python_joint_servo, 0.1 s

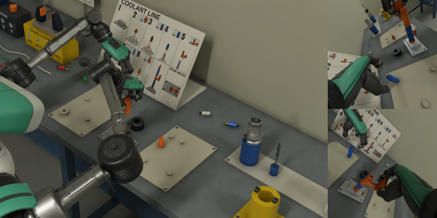R joints 121 4 -89 80 -106 74 -119, 551 150 186, 5 2 -100, 94 33 5, 18, tips 15 27 124, 24 60 126, 7 60 126, -10 43 56, -22 42 51. L joints 88 47 -41 50 90 -95 -59, 627 385 126, 0 0 -100, -50 87 0, 52, tips 15 -13 125, 24 -80 125, 6 -80 125, -10 -41 66, -21 -39 60. Torso joints 180. Camera -70 -1083 1249, 41 67 -62, 86 -50 3
right.servo_j([2.106, 0.074, -1.557, 1.403, -1.858, 1.296, -2.071])
right.gripper.move(0.018)
right.move_thumb(0.015, 0.027, 0.124)
right.move_index(0.024, 0.060, 0.126)
right.move_middle(0.007, 0.060, 0.126)
right.move_ring(-0.010, 0.043, 0.056)
right.move_little(-0.022, 0.042, 0.051)
left.servo_j([1.544, 0.813, -0.721, 0.877, 1.567, -1.654, -1.032])
left.gripper.move(0.052)
left.move_thumb(0.015, -0.013, 0.125)
left.move_index(0.024, -0.080, 0.125)
left.move_middle(0.006, -0.080, 0.125)
left.move_ring(-0.010, -0.041, 0.066)
left.move_little(-0.021, -0.039, 0.060)
torso.move(0.180)

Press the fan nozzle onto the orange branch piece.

right.gripper.move(0.023)
right.move_thumb(0.015, 0.025, 0.124)
right.move_index(0.024, 0.063, 0.126)
right.move_middle(0.008, 0.062, 0.126)
right.move_ring(-0.011, 0.043, 0.056)
right.move_little(-0.021, 0.041, 0.051)
left.servo_j([1.543, 0.813, -0.721, 0.878, 1.567, -1.654, -1.032])
left.move_thumb(0.015, -0.014, 0.124)
